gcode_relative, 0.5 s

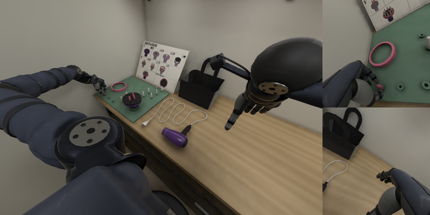R 435 76 235, 0 0 -100, 100 0 0, 96, tips 15 -12 123, 21 106 124, 4 106 125, -13 107 122, -28 104 102. L 199 801 41, 0 0 -100, -82 -58 0, 8, tips 15 -31 124, 15 -63 125, 6 -43 74, -10 -40 66, -21 -39 59. Base. Head 49 44. Camera 104 62 496, 47 54 -70, 76 -65 0

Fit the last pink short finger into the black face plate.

T2 G91 G1 X0.0 Y0.0 Z0.0 A0.0 B0.0 C0.0 S0.5
T2 M100 (thumb) 0.0 -5.3 0.1
T2 M100 (index) 0.7 5.4 0.4
